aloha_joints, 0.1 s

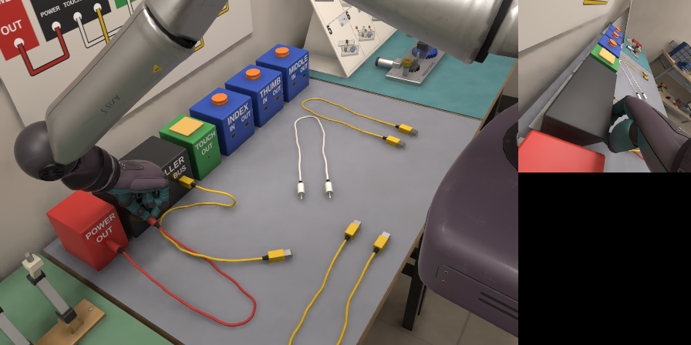R joints -15 79 31 57 117 -82 -30, 596 184 850, 3 2 -100, -3 -100 -2, 0, tips 12 42 122, 23 56 125, 6 57 126, -10 41 60, -21 41 55. Torso joints 789. Base. Camera 43 451 1394, 55 -54 -64, -75 -66 -8
[-0.260, 1.380, 0.538, 0.999, 2.046, -1.424, -0.530, 0.00, 0.012, 0.042, 0.122, 0.023, 0.056, 0.125, 0.006, 0.057, 0.126, -0.010, 0.041, 0.060, -0.021, 0.041, 0.055, 0.789, 0.000, 0.000, 0.000]

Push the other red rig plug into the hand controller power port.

[-0.271, 1.407, 0.539, 0.941, 2.046, -1.431, -0.561, 0.00, 0.015, 0.042, 0.123, 0.023, 0.053, 0.124, 0.006, 0.053, 0.124, -0.010, 0.041, 0.060, -0.021, 0.041, 0.055, 0.789, 0.000, 0.000, 0.000]
